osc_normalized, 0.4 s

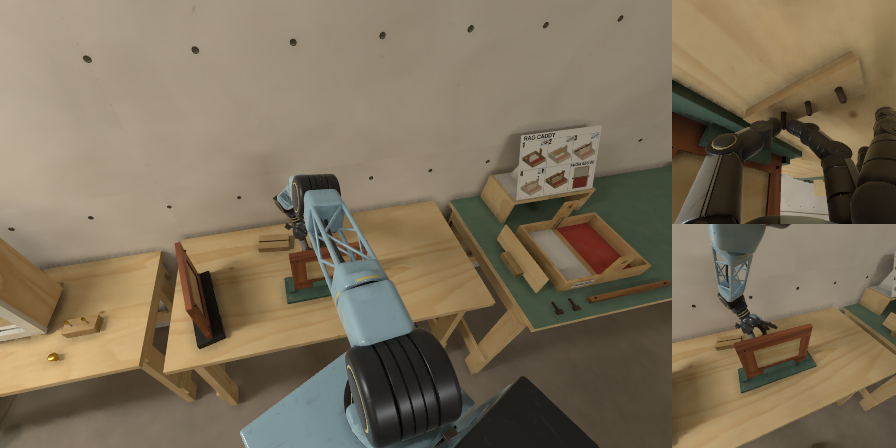R 753 -280 54, -42 -21 -88, 44 -90 0, 4, tips 0 -15 175, 30 119 162, 0 12 178, -30 117 163. Camera 4 157 1181, 54 -39 -74, -59 -81 0

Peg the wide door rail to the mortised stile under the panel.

[-0.002, 0.001, 0.094, 0.000, 0.000, 0.000, 1.00, 0.000, 0.000, 0.000, 0.000, 0.000, 0.000, 0.000, 0.000, 0.000, 0.000, 0.000, 0.000]
